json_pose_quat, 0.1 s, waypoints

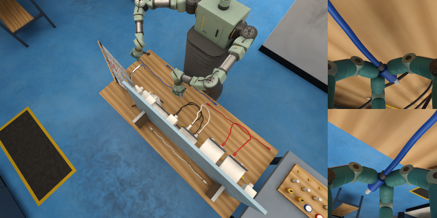R 466 -455 91, 10 -33 -94, 99 11 7, 9, tips 0 -15 132, 9 7 131, -5 9 131. L 466 69 58, 10 27 -96, -99 11 -7, 9, tips 0 15 132, 9 -8 131, -5 -9 130. Base. Camera 907 400 1301, -20 -26 -94, -69 72 -5
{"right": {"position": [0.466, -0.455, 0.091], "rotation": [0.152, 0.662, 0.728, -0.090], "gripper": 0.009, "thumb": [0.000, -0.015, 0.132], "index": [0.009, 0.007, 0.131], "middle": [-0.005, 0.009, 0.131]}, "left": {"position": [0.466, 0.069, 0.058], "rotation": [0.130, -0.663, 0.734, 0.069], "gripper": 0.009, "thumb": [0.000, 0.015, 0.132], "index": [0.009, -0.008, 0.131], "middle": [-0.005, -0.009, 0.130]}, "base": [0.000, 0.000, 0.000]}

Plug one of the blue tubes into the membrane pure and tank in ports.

{"right": {"position": [0.503, -0.364, 0.131], "rotation": [0.145, 0.526, 0.837, -0.037], "gripper": 0.000, "thumb": [0.000, -0.005, 0.126], "index": [0.000, 0.000, 0.124], "middle": [0.002, -0.001, 0.123]}, "left": {"position": [0.467, 0.112, 0.098], "rotation": [0.128, -0.522, 0.842, 0.038], "gripper": 0.000, "thumb": [0.000, 0.004, 0.127], "index": [0.001, -0.001, 0.124], "middle": [0.000, 0.000, 0.124]}, "base": [0.000, -0.001, 0.000]}
